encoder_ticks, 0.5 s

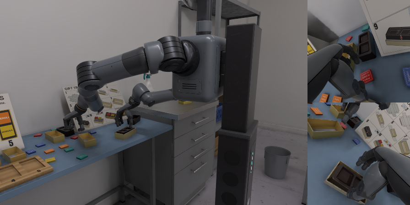R joints 38 32 -70 113 9 -82 78, 488 20 867, 0 0 -100, 100 10 0, 64, tips 17 6 124, 27 86 125, 6 87 125, -16 87 121. L joints 66 45 -92 78 40 -54 93, 705 193 841, 0 1 -100, -94 -35 0, 27, tips 17 -16 108, 27 -76 109, 6 -44 75, -13 -40 67. Torso joints 688. Base. Camera -266 852 1229, 54 -81 -21, -83 -55 -2
2476,2417,1247,3339,2155,1110,2933,64,17,6,124,27,86,125,6,87,125,-16,87,121,2805,2560,1004,2931,2504,1430,3106,27,17,-16,108,27,-76,109,6,-44,75,-13,-40,67,688,0,0,2048

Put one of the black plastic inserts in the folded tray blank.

2476,2420,1252,3348,2160,1102,2930,31,17,23,124,26,70,125,6,71,125,-15,71,120,2805,2560,1004,2931,2504,1429,3106,28,17,-16,108,27,-76,109,6,-43,74,-13,-40,67,688,0,0,2048
